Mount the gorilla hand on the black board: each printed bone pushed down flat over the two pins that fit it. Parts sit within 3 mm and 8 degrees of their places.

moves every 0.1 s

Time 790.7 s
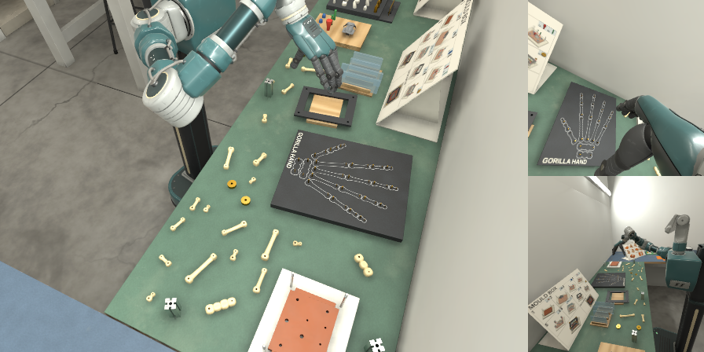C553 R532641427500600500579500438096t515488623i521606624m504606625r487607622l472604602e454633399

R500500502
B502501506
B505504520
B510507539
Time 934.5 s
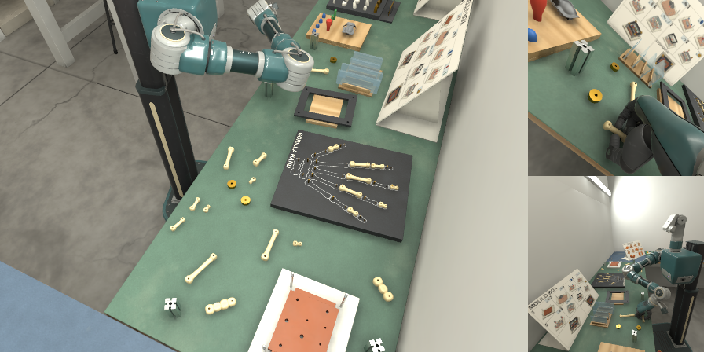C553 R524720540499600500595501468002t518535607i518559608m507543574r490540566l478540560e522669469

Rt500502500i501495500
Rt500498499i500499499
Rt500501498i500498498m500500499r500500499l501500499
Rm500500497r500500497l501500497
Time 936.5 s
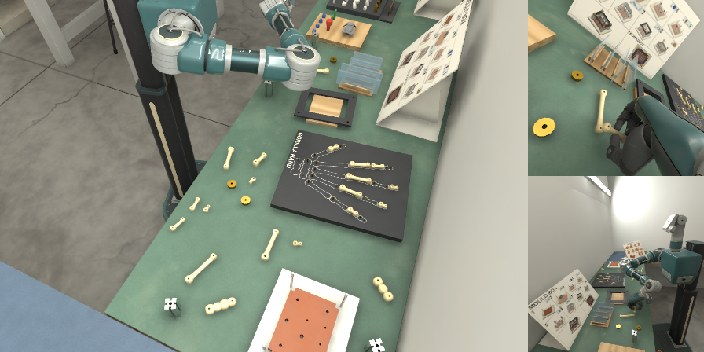C553 R535710524499600500584501446000t518535606i519555608m507544567r490541560l478541554e525659456

R535491438499526500500e501454459
R534493436499526500500e497447460
R530493436499526500500e493449465
R526492436499526501500e490463465
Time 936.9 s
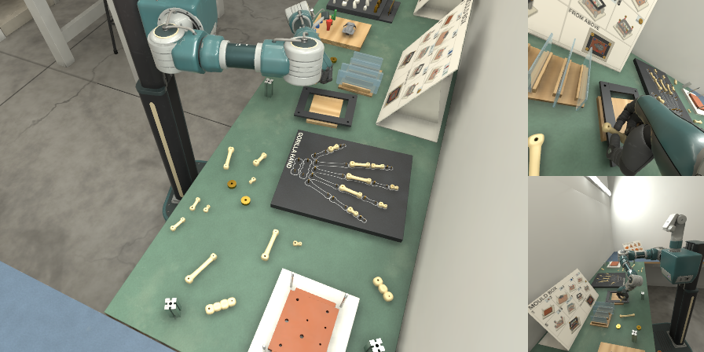C553 R549707498499600500559500419000t518535606i519555608m507544567r490541560l478541554e524639440

R522493435499526501500e487472465
R521492433499525500500e485476465
R517495431499525500500e483476467
R513497431499525500500e482486465
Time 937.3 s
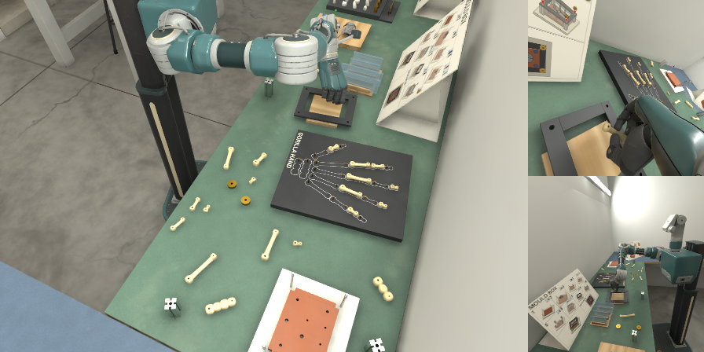C553 R558705471498600500527500404000t518535606i519555608m507544567r490541560l478541554e518629426

R509499431499525500500e482496465
R505501431499524501500e481504464
R501502430499524501500e480504466
R498503429499525500500
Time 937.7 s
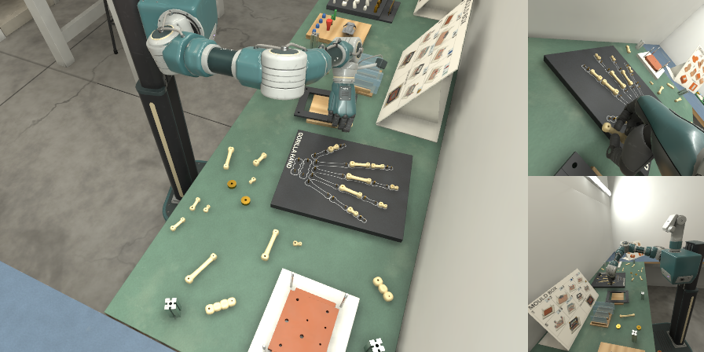C553 R560705442497600500493500400000t518535606i519555608m507544567r490541560l478541554e511628411

R496504429499525500500
R494506430499524500500
R490504431500524500500e478507474
R486502434500524500500e477505476
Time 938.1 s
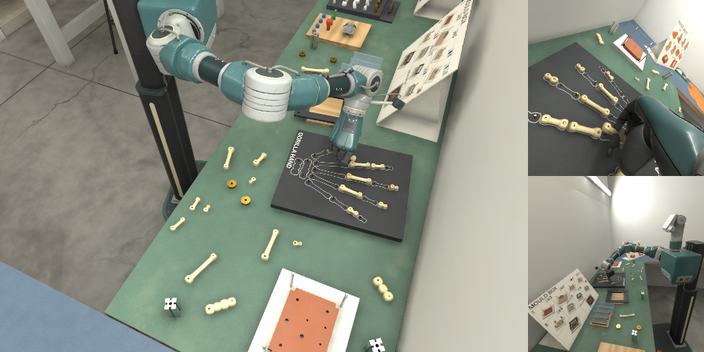C553 R558707413497600501460500409000t518535606i519555608m507544567r490541560l478541554e501632399

R484501440500522500500e480505480
R485503448499519501500e484507485
R488506459499516501500e489508490
R490508469499512501500e494508494
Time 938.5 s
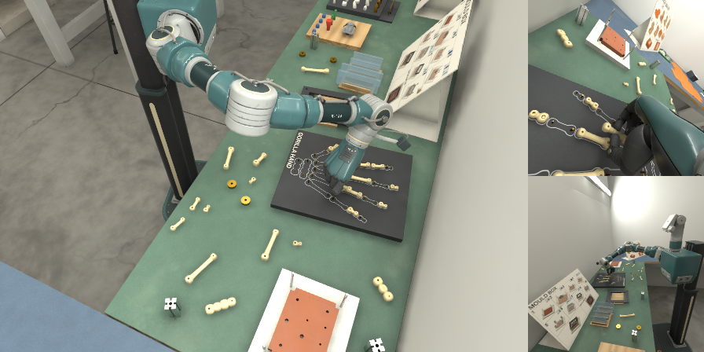C553 R552709391497600502436500423000t518535606i519555608m507544567r490541560l478541554e494634392

R493506480499508500500
R496502488500504500500
R498500496500502500500
hold
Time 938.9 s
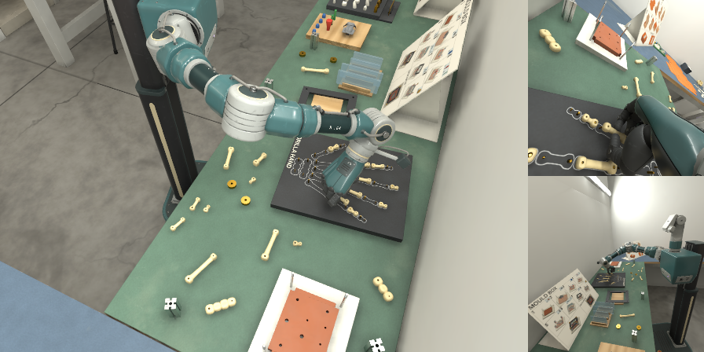C553 R551711385497600503430499429000t518535606i519555608m507544567r490541560l478541554e493635391

R499499501
R499499501
hold
hold
hold
R499499502
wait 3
R500499500
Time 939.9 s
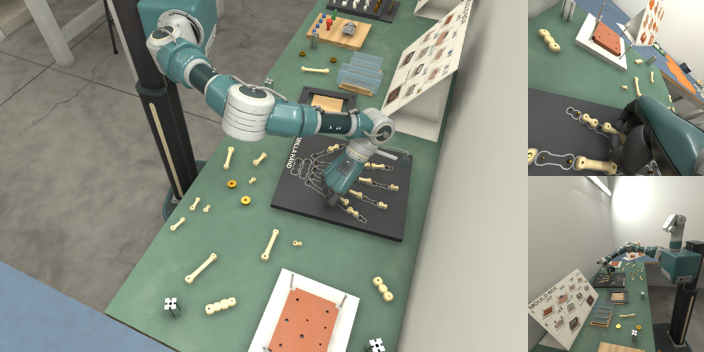C553 R551711385496600502430499429000t518535606i519555608m507544567r490541560l478541554e493635391

R502498499
R501499499
R499500500
R497501500
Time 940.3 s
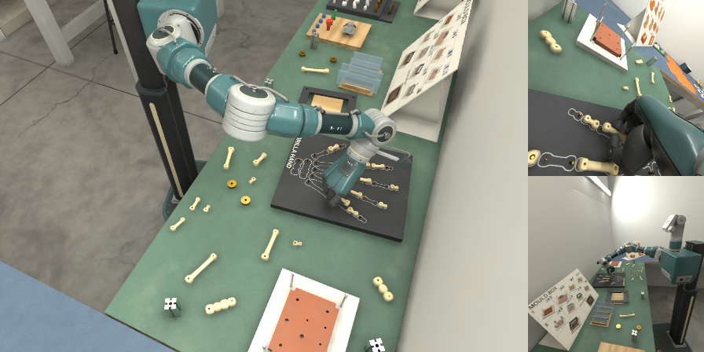C553 R551711384496600502430499429000t518535606i519555608m507544567r490541560l478541554e493636391

R497501499
R497501499
R497501500
R498501501
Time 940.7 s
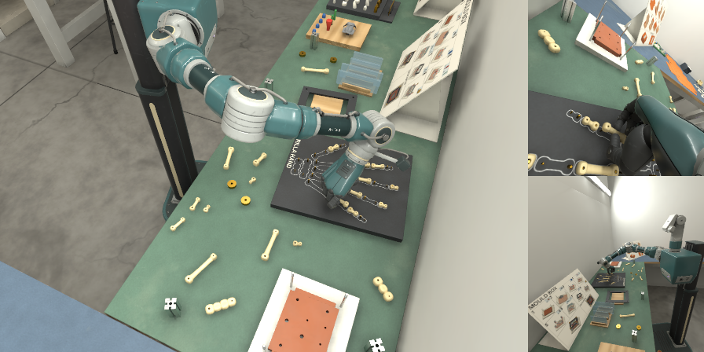C553 R550711383496600502430499429000t518535606i519555608m507544567r490541560l478541554e493636391

R500501502
Rt500502500i501497498l500500499
hold
hold
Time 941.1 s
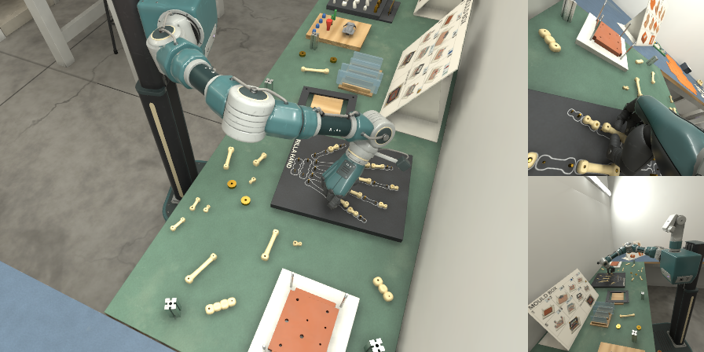C553 R551712384496600502430499429000t518535606i519554607m507544567r490541559l478541553e493636391

R499498501499501499500
R499496501498501498500
R499496502498501498500
hold
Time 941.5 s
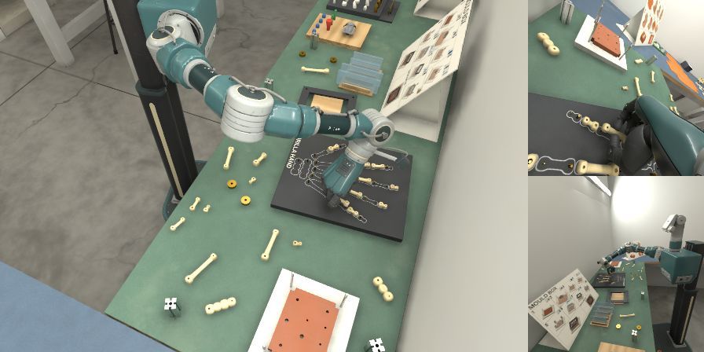C553 R551711384499600500429499430000t518534607i519554607m507544567r490541559l478541553e492636391

R500499501500501500500
R500500501
R500501502
R499501502
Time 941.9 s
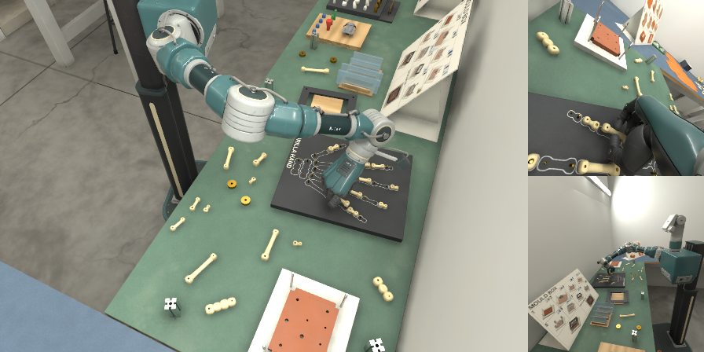C553 R551711384498600501428499430000t518534607i519554607m507544567r490541559l478541553e493636391

R499501501
R499502500
hold
Rt500504498i500497499
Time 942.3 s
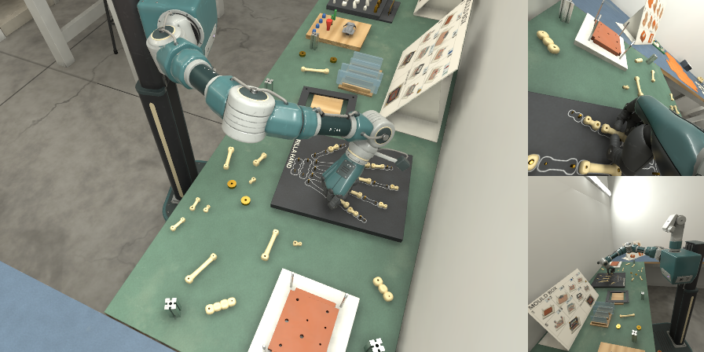C553 R551712384498600501428499430000t518534607i519554607m507544567r490541559l478541553e493636391

hold
hold
R499498502500501500500
R500496502500502500500
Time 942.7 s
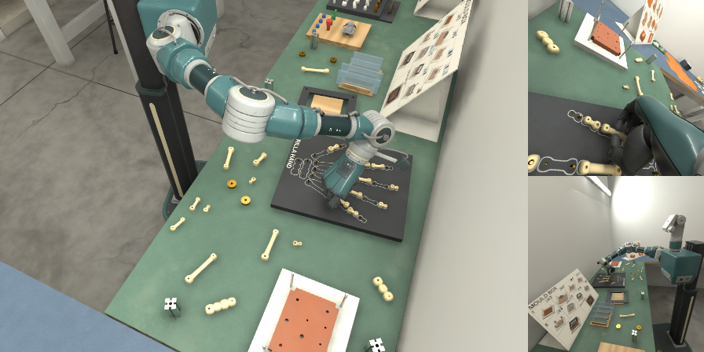C553 R551712384498600501428499431000t517535606i519554608m507544567r490541559l478541553e493636391

R500497502500503500500
R499498502499503499500
R498500502498503498500
R499499501497502497500
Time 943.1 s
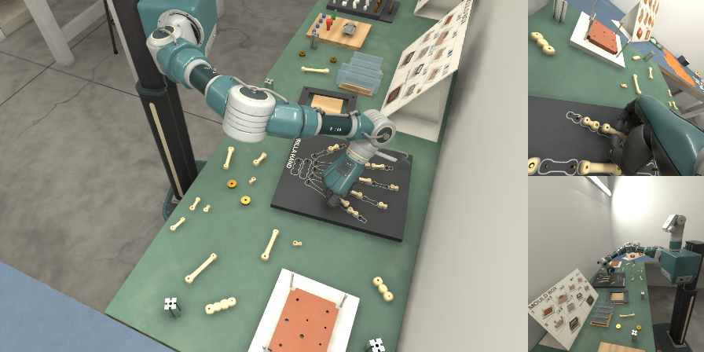C553 R551711384500600499425499434000t517535606i519554608m507544567r490541559l478541553e493636391

R498499501496501496500
R498500501496500496500
R498501502497500496500
R498501502497500497500
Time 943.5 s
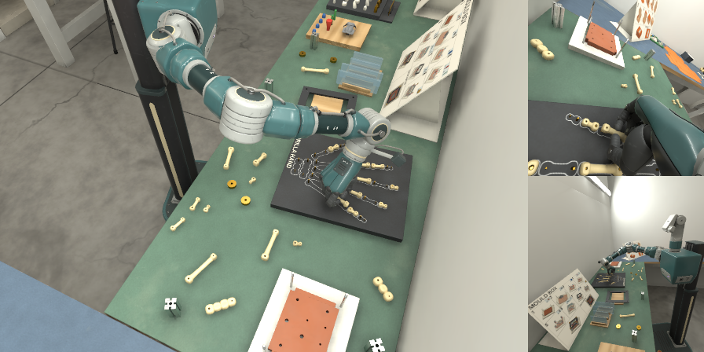C553 R551712384505600494425500434000t517535606i519554608m507544567r490541559l478541553e492636390

hold
hold
hold
R500497501499500499500
R500495502498499498500
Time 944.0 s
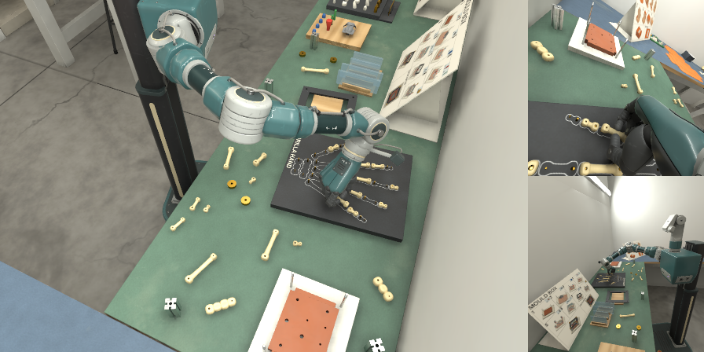C553 R551712384506600493425500434000t517535606i519554608m507544567r490541559l478541553e491636390

hold
R499498501499499499500
hold
R500500501500499500500
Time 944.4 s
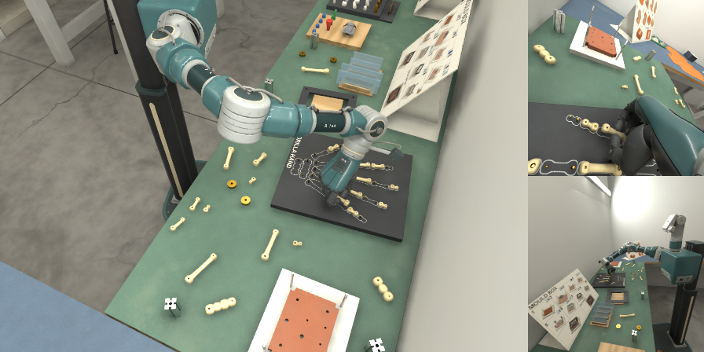C553 R551711384508599491426500433000t517535606i519554608m507544567r490541559l478541553e491635389

R500501501
R499501501
R498501500
R498501500
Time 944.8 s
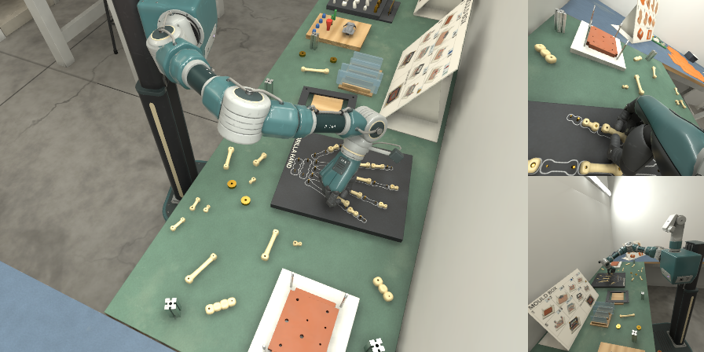C553 R551711384508599492426500433000t517535606i519554608m507544567r490541559l478541553e491636389

hold
hold
hold
R499497502499499499500
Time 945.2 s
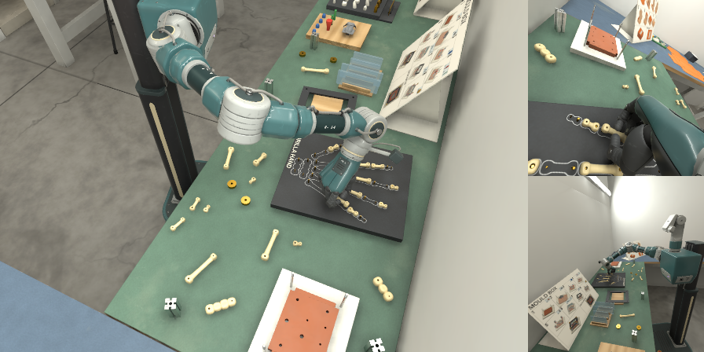C553 R551712384508599492426500433000t517535606i519554608m507544567r490541559l478541553e491636389

R500495502499498499500
R500495501499498499500
hold
R499500501500499500500e501498501
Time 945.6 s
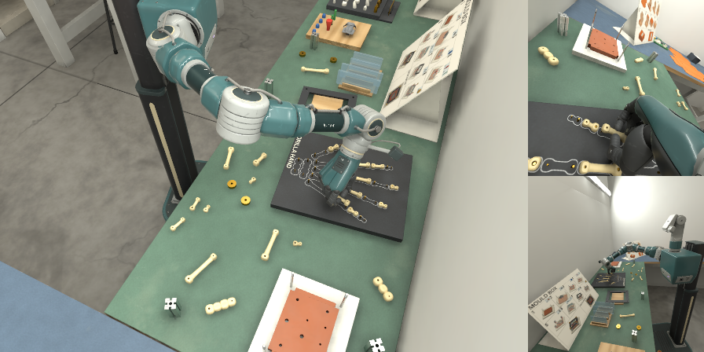C553 R551711384509599491428500431000t517535606i519554608m507544567r490541559l478541553e490635389

R499501502500498500500
R500501502
R499501502
R499501501
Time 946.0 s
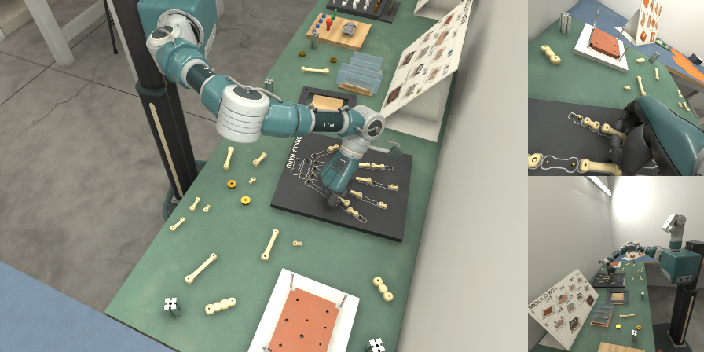C553 R551711384509599491429500430000t517535606i519554608m507544567r490541559l478541553e490635389

hold
R499500501
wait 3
R499497501
R499495502501500501500
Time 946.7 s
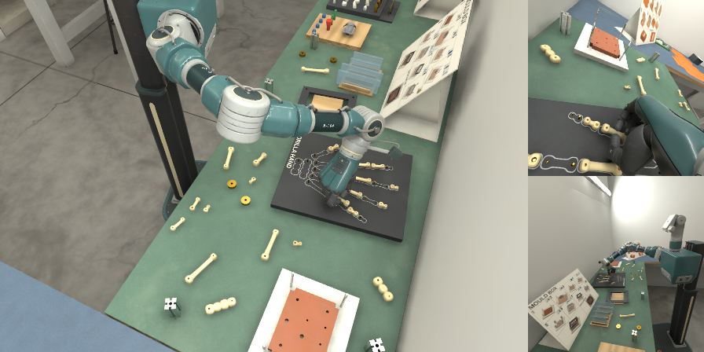C553 R551711384509599491429500430000t517535606i519554608m507544567r490541559l478541553e490635389

R499494502
R499495501
R499496501499500499500
R499496502498500498500
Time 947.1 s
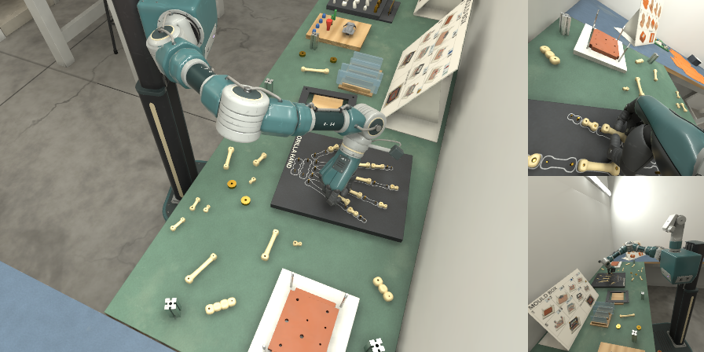C553 R551710384509599492429500430000t517535606i519554608m507544567r490541559l478541553e490634389

hold
hold
R499499501
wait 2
R500501500503502498500
